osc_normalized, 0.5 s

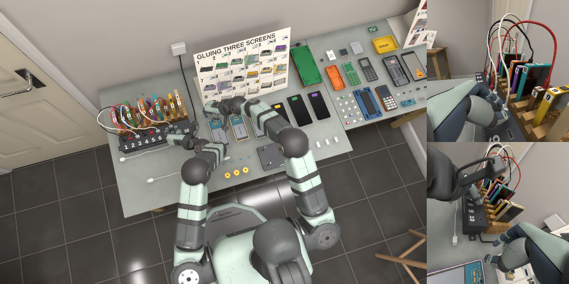R 601 -8 117, -12 13 -98, 74 67 0, 11, tips 12 22 104, 13 55 105, 5 37 62, -8 34 56. L 610 163 92, 81 3 -59, 4 -100 0, 5, tips 12 -27 104, 13 -51 106, 6 -38 54, -8 -36 48. Base. Camera 202 118 1253, 25 -9 -96, -28 -96 2

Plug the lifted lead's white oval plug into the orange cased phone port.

[0.000, 0.000, 0.000, 0.000, 0.000, 0.000, 0.72, 0.000, 0.000, 0.000, 0.000, 0.000, 0.000, 0.000, 0.000, 0.000, 0.000, 0.000, 0.000, -0.002, 0.001, -0.023, 0.000, 0.000, 0.000, 1.00, -0.006, 0.003, 0.006, 0.000, 0.000, 0.000, 0.000, 0.000, 0.000, 0.000, 0.000, 0.000, 0.000, 0.000, 0.000]
